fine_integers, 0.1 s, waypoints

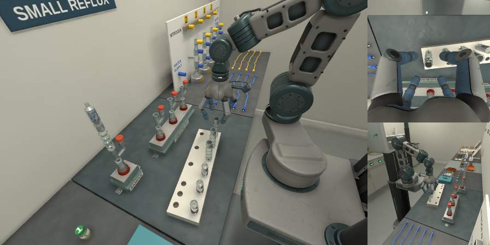R 339 -144 169, 0 0 -100, 70 71 0, 74, tips 0 -47 157, 47 0 158, 0 47 157, -47 0 158. Base. Camera 193 390 604, 38 -65 -66, -89 -45 -7
33896,-14366,16921,11924,29060,22,7437,0,-4662,15731,4723,0,15756,0,4676,15746,-4676,0,15750,0,0,0

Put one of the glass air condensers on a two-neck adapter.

33896,-14366,11921,12119,28959,17,4748,0,-3205,15740,3320,0,15762,0,3282,15756,-3274,0,15757,3,0,2
